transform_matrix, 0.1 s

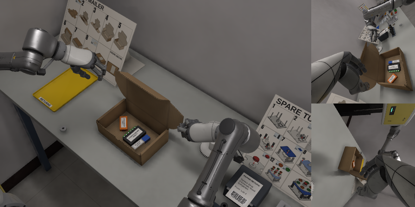R 719 -233 181, 54 62 -57, -75 66 0, 36, tips 14 25 134, 26 76 135, 7 77 135, -11 44 71. L 610 138 268, 33 -2 -94, -55 81 -21, 30, tips 15 -27 134, 26 -73 135, 6 -74 135, -11 -44 71. Base. Camera 61 -630 1202, 49 42 -76, 65 -76 0
right matrix: -0.376 -0.755 0.537 0.719 -0.433 0.656 0.618 -0.233 -0.819 0.000 -0.574 0.181; gripper: 0.036; thumb: 0.014 0.025 0.134; index: 0.026 0.076 0.135; middle: 0.007 0.077 0.135; ring: -0.011 0.044 0.071
left matrix: -0.771 -0.545 0.329 0.610 -0.584 0.812 -0.024 0.138 -0.254 -0.211 -0.944 0.268; gripper: 0.030; thumb: 0.015 -0.027 0.134; index: 0.026 -0.073 0.135; middle: 0.006 -0.074 0.135; ring: -0.011 -0.044 0.071
base: 0.000 0.000 0.000

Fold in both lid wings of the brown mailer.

right middle: 0.007 0.076 0.135; ring: -0.011 0.044 0.070
left matrix: -0.833 -0.429 0.348 0.617 -0.460 0.888 -0.006 0.153 -0.306 -0.165 -0.937 0.258; thumb: 0.015 -0.027 0.135; index: 0.026 -0.072 0.135; middle: 0.007 -0.075 0.135
